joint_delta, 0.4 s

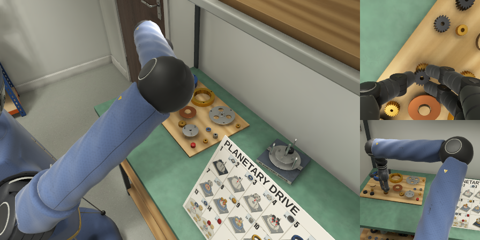R joints 133 14 -111 104 -69 38 142, 668 66 64, 0 1 -100, 79 61 0, 14, tips 0 -19 176, 15 18 178, -15 17 177. Torso joints 340. Base. Camera 293 -747 844, 34 62 -71, 87 -49 -2

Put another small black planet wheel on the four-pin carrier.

R519551442474478510384486t500511496i500491497m500492497 B500500500
